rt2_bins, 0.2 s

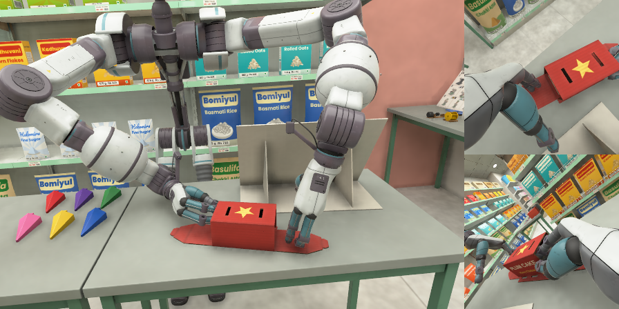R 599 161 50, 27 92 -27, 96 -26 6, 0, tips 23 49 152, 32 67 154, 6 67 154. L 661 359 65, -61 -7 -79, -76 32 56, 119, tips 21 14 152, 30 -130 154, 6 -130 154. Base. Camera 1286 173 463, -94 4 -34, 7 100 -6

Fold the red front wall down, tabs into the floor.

0 127 127 126 128 128 128 254 128 128 128 128 128 128 128 128 128 128 128 128 128 128 128 0 128 128 128 128 128 128 128 128 128 128 128 128
